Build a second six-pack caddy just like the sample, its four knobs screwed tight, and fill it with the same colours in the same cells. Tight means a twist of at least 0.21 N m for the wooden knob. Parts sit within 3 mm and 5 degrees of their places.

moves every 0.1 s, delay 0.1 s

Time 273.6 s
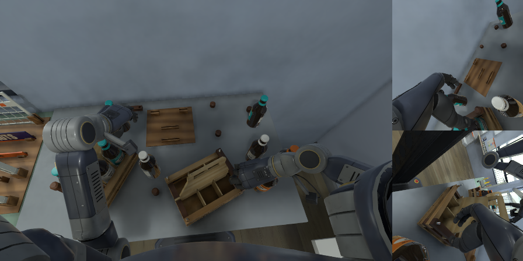C560 R537656297486591539411505455030t515524625i524569625m506569625r490540566l478539560e621578247 L443630327482598510468504405080t515501624i524406625m506406625r490460566l479461559e449630241 E494560

L499499533503491503500
L500499534503491503500
L501500535502491503500
L500499535502490503500e518491526
L499498534503490503500e517490525
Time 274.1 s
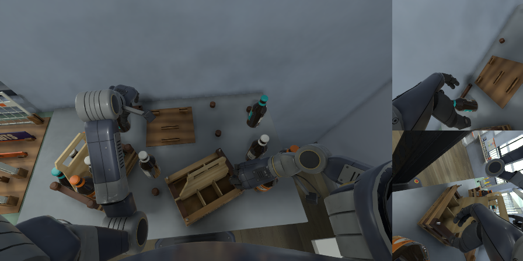C560 R537656297485591539411505455030t515524625i524569625m506569625r490540566l478539560e621578247 L443630347475596509485505401080t515501624i524406625m506406625r490460566l479461559e457628256 E494560

L499501532503491502500
L497505530502491502500
L494510527502494502500
L491515524501497502500
L488520520
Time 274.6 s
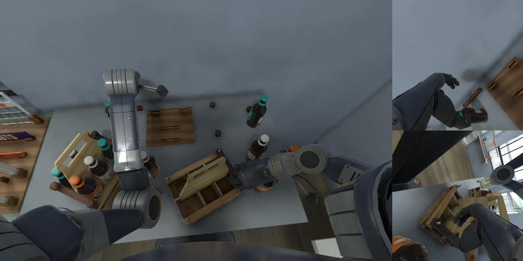C560 R537656297485591539411505455030t515524625i524569625m506569625r490540566l478539560e621578246 L442633366469595507501508400080t515501624i524406625m506406625r490460566l479461559e464622269 E494560

L486522517501499501500
L486524515
L488524515501500501500
L488522515
L489520515501499501500
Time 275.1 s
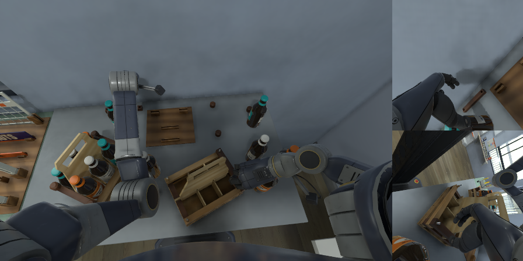C560 R537656297485591539411505455030t515524625i524569625m506569625r490540566l478539560e621578246 L436646376466594507502508400080t515501624i524406625m506406625r490460566l479461559e462621274 E494560

L490521512
L491522509
L491522506
L491522504
L492523501
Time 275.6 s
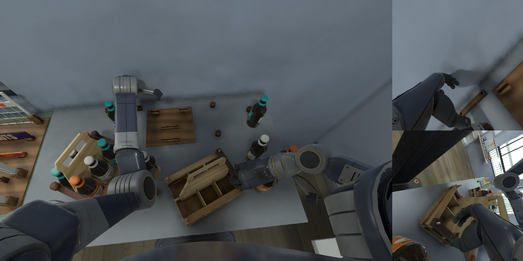C560 R537656297485591539411505455030t515524625i524569625m506569625r490540566l478539560e621578246 L431658382466594507503509400080t515501624i524406625m506406625r490460566l479461559e460620276 E494560

L493522500
L494522500
L495521500
L495521500
L496519500
